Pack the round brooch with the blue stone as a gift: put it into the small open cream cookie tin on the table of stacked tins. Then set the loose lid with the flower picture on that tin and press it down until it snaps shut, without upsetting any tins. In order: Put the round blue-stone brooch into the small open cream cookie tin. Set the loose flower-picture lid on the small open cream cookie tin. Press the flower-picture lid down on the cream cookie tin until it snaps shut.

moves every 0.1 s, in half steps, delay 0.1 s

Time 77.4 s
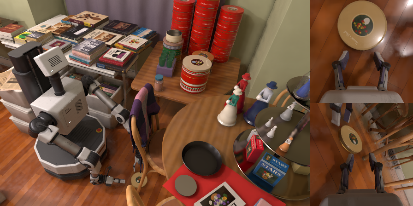C543 R456895448595529508529419448042e410801437 L486909480503587450400500495068e452793529

L499508494
L501506493
L498504492
L497502490
L499498489
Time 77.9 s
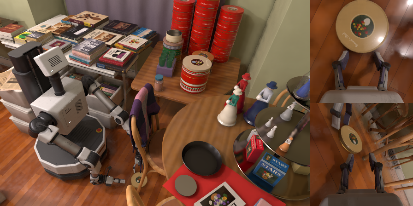C543 R456895448595529508529419448042e410801437 L486911478502587450400500495068e450797529

L497498490
L495498489
L495498489
L495498489
L495496489
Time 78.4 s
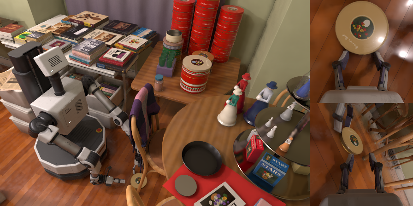C543 R456895448595529508529419448042e410801437 L486911475503587450400500494068e448799528

L493496490499500498500
L493496490
L493498490
L495498489
L495498489
